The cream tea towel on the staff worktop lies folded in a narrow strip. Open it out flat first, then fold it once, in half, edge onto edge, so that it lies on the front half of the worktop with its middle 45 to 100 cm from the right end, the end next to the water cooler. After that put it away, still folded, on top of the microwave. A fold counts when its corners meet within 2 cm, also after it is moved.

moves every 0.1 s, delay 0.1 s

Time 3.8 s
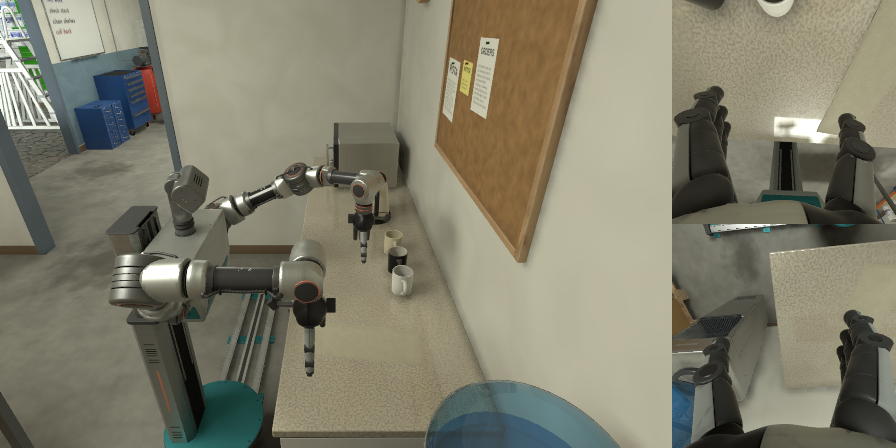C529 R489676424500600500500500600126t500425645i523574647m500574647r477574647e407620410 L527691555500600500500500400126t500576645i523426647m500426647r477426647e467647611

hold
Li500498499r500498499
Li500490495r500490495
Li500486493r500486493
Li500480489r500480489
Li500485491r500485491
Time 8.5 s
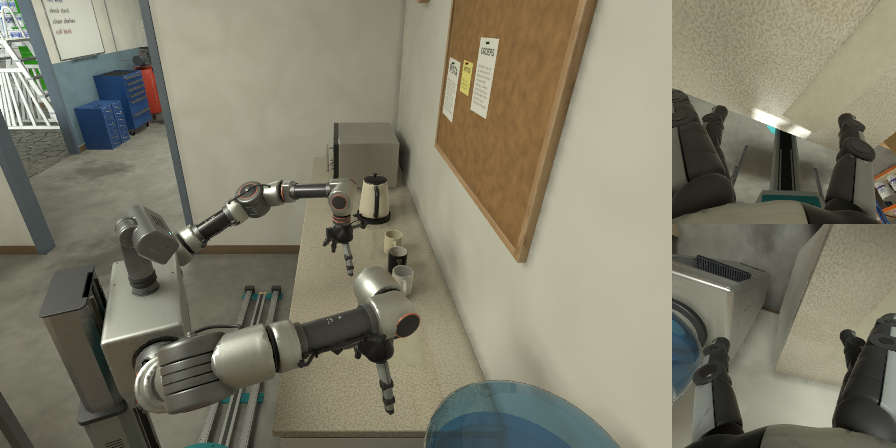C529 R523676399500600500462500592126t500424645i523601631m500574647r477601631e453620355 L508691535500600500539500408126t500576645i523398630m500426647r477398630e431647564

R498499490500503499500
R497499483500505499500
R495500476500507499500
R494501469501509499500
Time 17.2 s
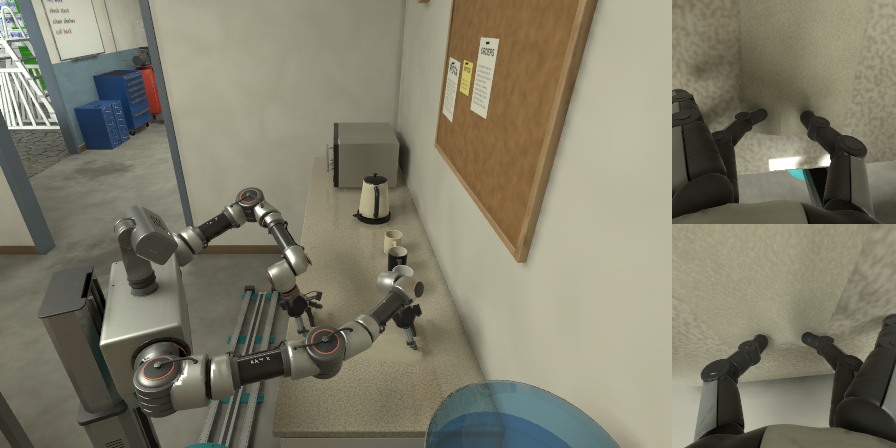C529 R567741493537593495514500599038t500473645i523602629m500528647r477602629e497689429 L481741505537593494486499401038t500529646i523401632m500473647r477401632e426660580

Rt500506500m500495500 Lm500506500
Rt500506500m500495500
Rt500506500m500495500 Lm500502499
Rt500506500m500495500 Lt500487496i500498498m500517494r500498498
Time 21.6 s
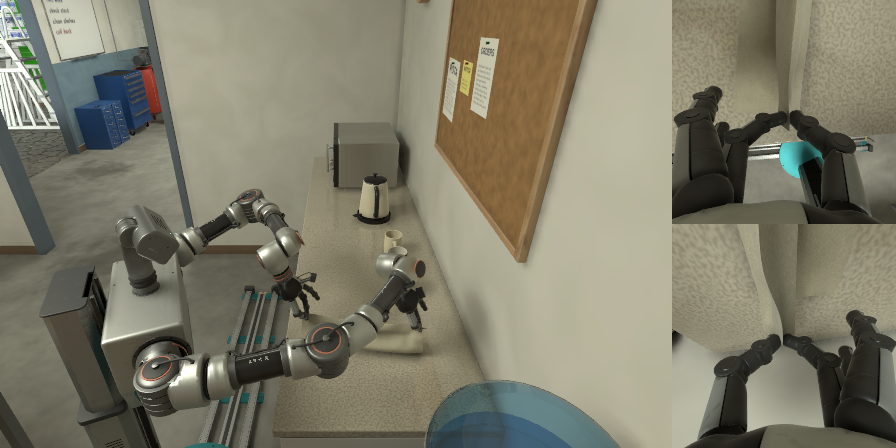C529 R568717484542590494513500599000t500488644i523576646m500505646r477576646e499678420 L479717497542591494486500401000t500514644i523424646m500497642r477424646e426661580

R496475460499501498500t500512495i500501499m500480489 L494475461499500498500
R495480459500500498500t500515493m500476486 L494478459499500498500e512479466
R495481459t500518491m500472482 L494481459
R494480460499500499500t500520490m500469479 L494481460500500498500
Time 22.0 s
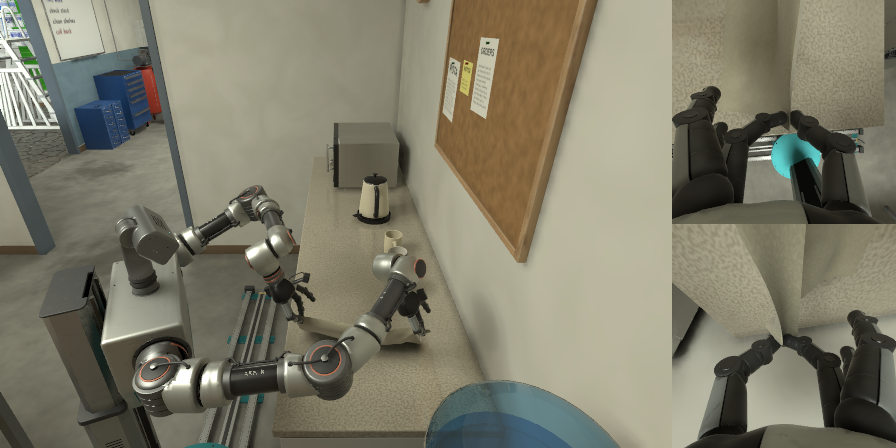C529 R566705465546589494514500599000t500488644i523577645m500504646r477577645e500673398 L476705478545589493486500401000t500514644i523423645m500497642r477423645e433650563

R494481461499500499500t500522488m500466476 L494481461
R495482462t500524486m500464473 L495482462499500498500
R495482462500501499500t500521489i500499501m500468478 L495482462
R495482463500501498500t500515493i500497501m500475485r500497501 L495482463500500498500e499479465
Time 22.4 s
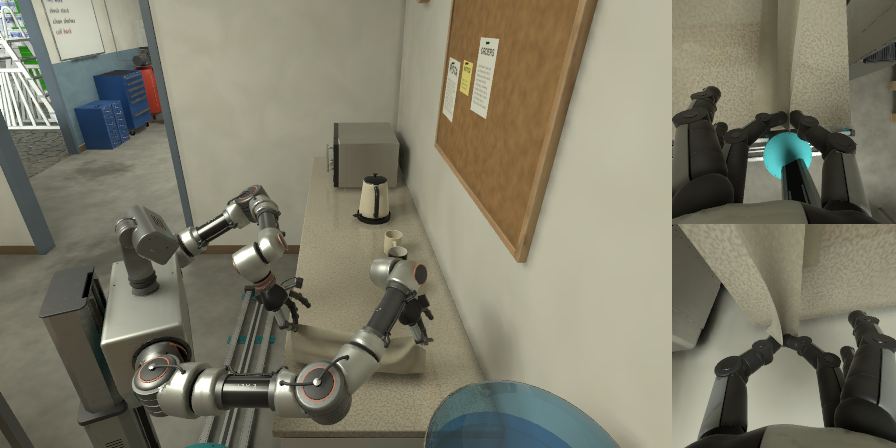C529 R563697448548588493514500599000t500489643i523578645m500504645r477577645e497671382 L474697461547588493486500401000t500514644i523423645m500497642r477423645e436644547

R495483463t500510496m500483491 L495482464e497479465
R495483463499500499500i500499501r500499501 L494483464499501498500e498485467
R495483465499500499500i500501500r500501500 L495483465499501498500
R496483466499500499500i500502500m500482490 L496484466
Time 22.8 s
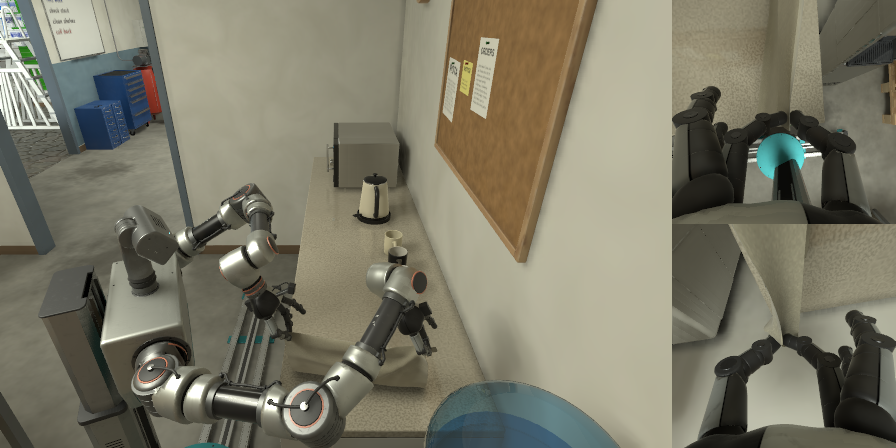C529 R561690434549587493514500599000t500488644i523576646m500505646r477576646e494670372 L472690447549587493486500401000t500514644i523423645m500497642r477423645e436638536

R496484466499500499500r500501499 L495484466499500498500
R495484467500500499500 L495484466
R495485471500500499500 L495486471
R496488476500500499500 L496488476500500499500
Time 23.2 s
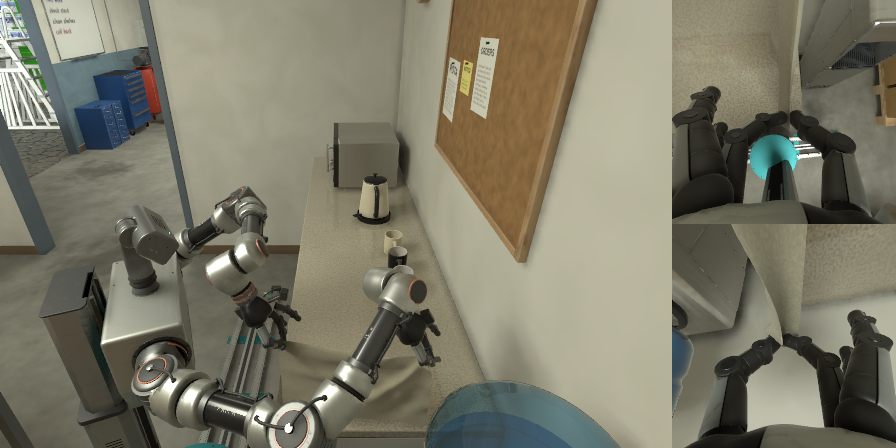C529 R559683419551586493514500599000t500488644i523577646m500505646r477577645e489669362 L470683432550586492486500401000t500514644i523423645m500497642r477423645e434634521

R499493485i500500499 L498492485
R500498494
hold
hold
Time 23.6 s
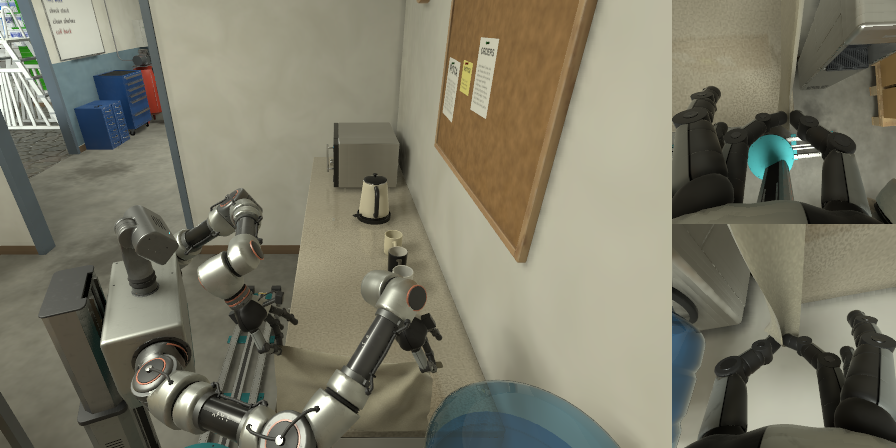C529 R559681413552585493514500599000t500488644i523577645m500505646r477577645e487669357 L469680427551586493486500401000t500514644i523423645m500497642r477423645e433632514

hold
hold
hold
hold
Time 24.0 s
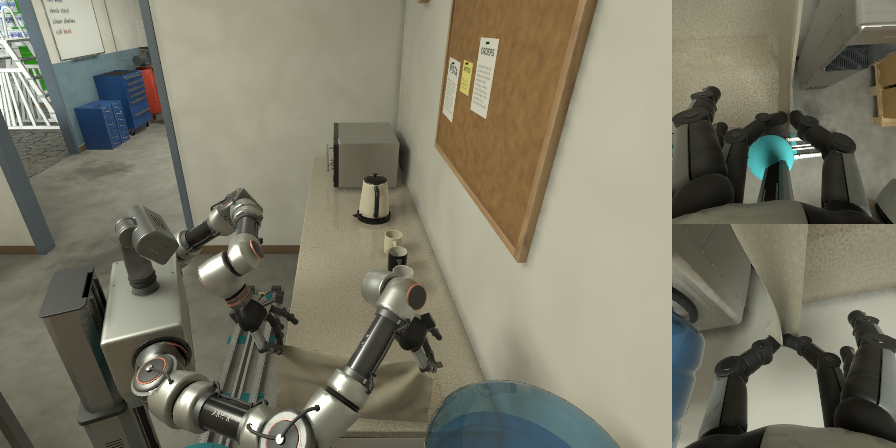C529 R559681414552585493514500599000t500488644i523577645m500505646r477577645e487669357 L469680427551586492486500401000t500514644i523423645m500497642r477423645e433632514

hold
hold
hold
hold
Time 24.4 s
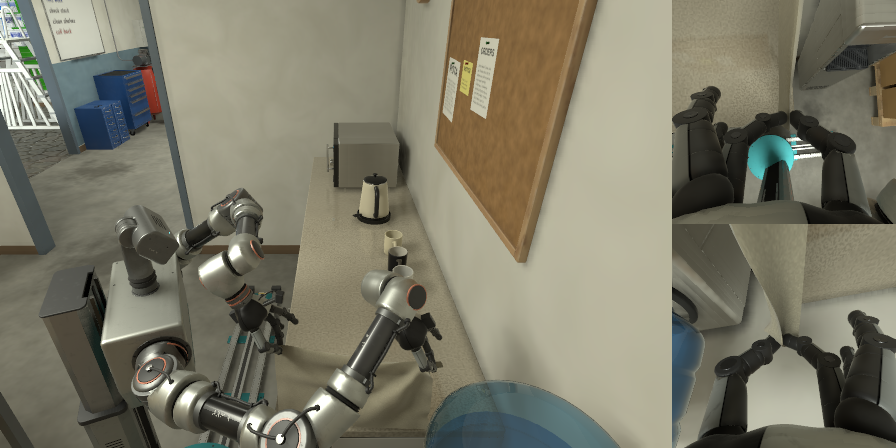C529 R559681414552585493514500599000t500488644i523577645m500505646r477577645e487669357 L469680427551586492486500401000t500514644i523423645m500497642r477423645e433632514

hold
hold
hold
hold
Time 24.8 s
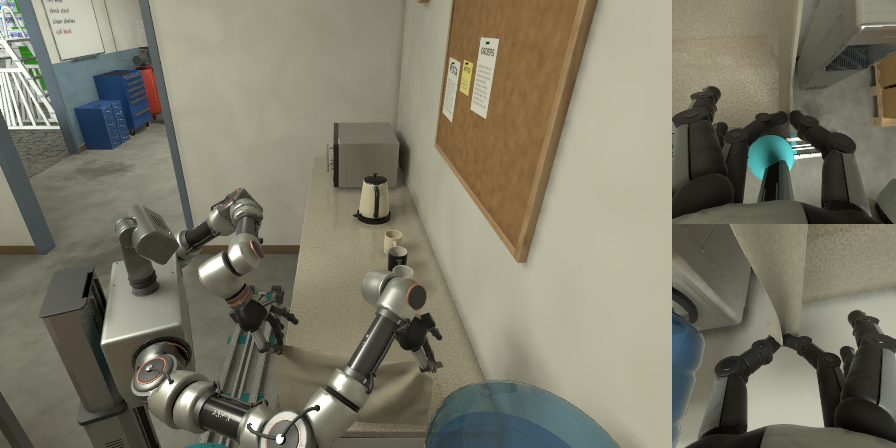C529 R559681414552585493514500599000t500488644i523577645m500505646r477577645e487669357 L469680427551586492486500401000t500514644i523423645m500497642r477423645e433632514

hold
hold
hold
hold
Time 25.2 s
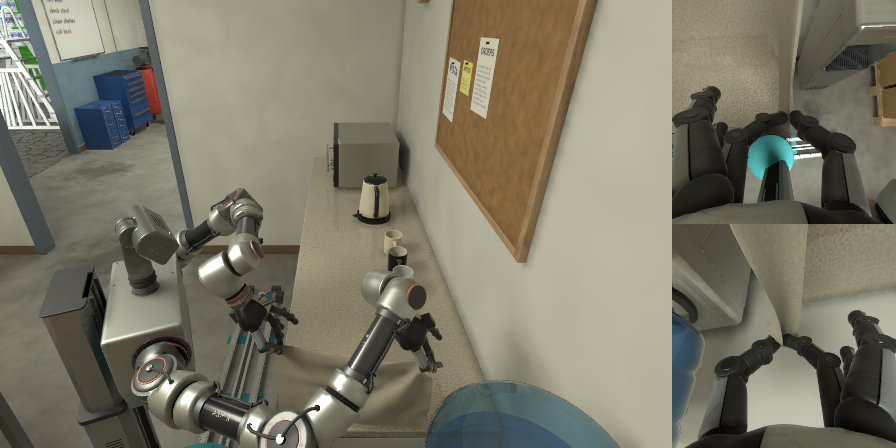C529 R559681414552585493514500599000t500488644i523577645m500505646r477577645e487669357 L469680427551586492486500401000t500514644i523423645m500497642r477423645e433632514

hold
hold
hold
hold
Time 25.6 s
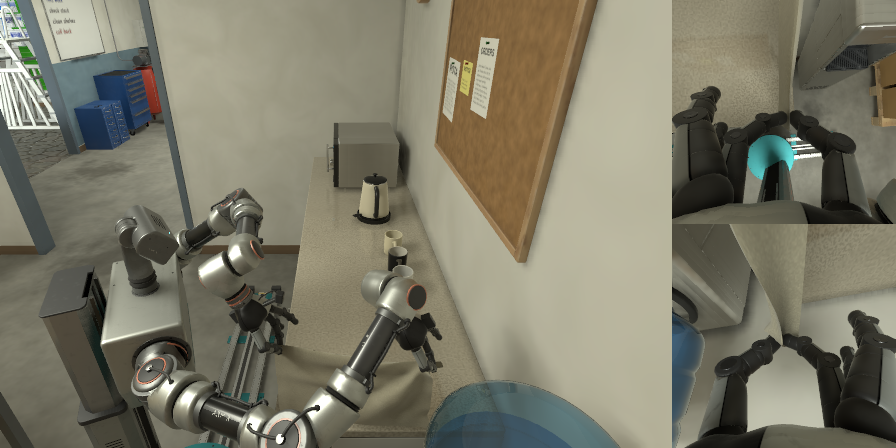C529 R559681414552585493514500599000t500488644i523577645m500505646r477577645e487669357 L469680427551586492486500401000t500514644i523423645m500497642r477423645e433632514

hold
hold
R501507504 L500508504
R503515509 L500515509
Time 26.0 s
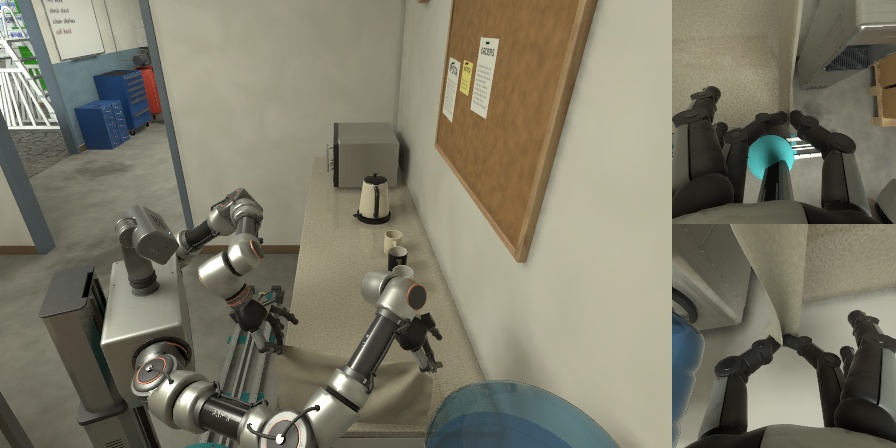C529 R559681414552585493514500599000t500488644i523577645m500505646r477577645e487669357 L469681427551586492486500401000t500514644i523423645m500497642r477423645e433632514

R504518515501500500500 L502517515501500500500
R504517521502500501500 L503516521502500501500
R504515526503499502500 L504515526503499502500
R505514530504499503500 L505514530504499503500
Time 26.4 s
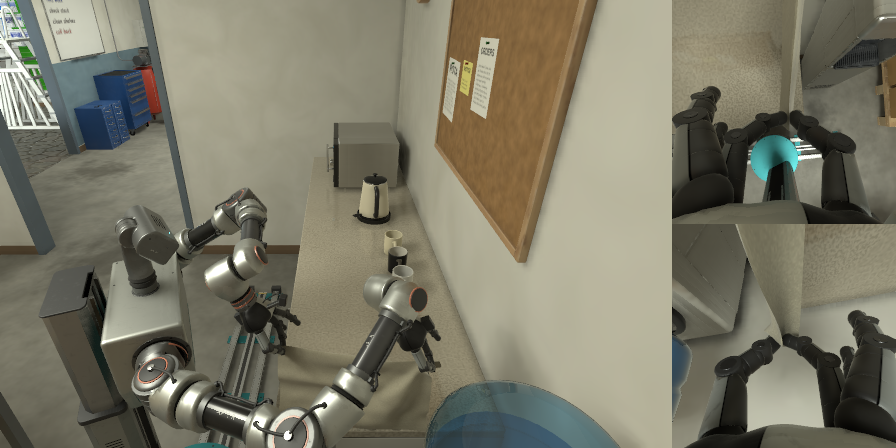C529 R560688421551586494514498599000t500488644i523577645m500505646r477577645e489671360 L470688435551586494486501401000t500514644i523423645m500497642r477423645e435635520

R506515533505499503500 L505515533505499503500
R506517535505498503500 L506517535506498503500
R506520536507498502500 L506520536507498503500
R505523536508498502500e506509514 L505523536508498503500
